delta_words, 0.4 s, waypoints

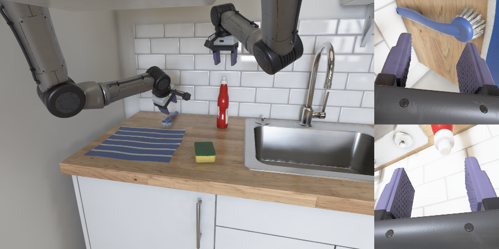R 155 79 988, 12 97 21, -85 0 52, 60. L -82 259 977, 16 74 65, -49 63 -60, 54. Base. Camera 1279, 0 33 94, 100 1 0

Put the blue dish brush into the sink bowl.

R right 0 tipaway 0 L right 0 B501500506
